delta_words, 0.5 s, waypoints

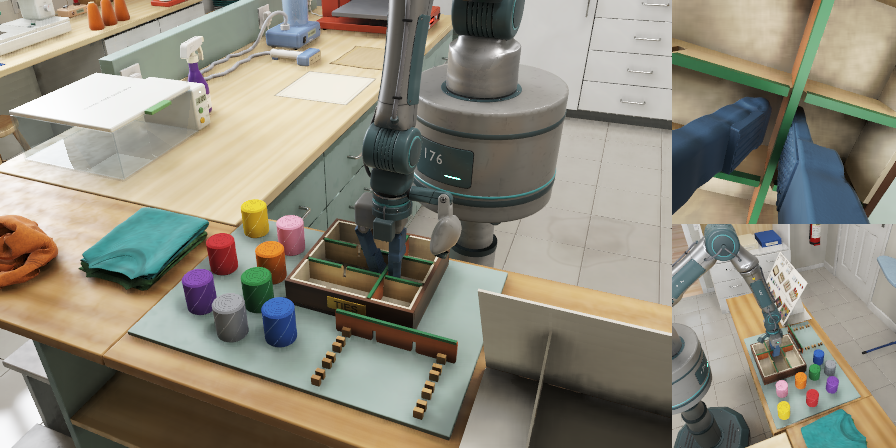R 73 663 877, 0 100 0, 91 0 -41, 12. Base. Camera 703, -2 53 85, 100 4 0

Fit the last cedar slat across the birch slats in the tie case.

R right 2 up 38 near 2 ccw 1 open 4 B501499500
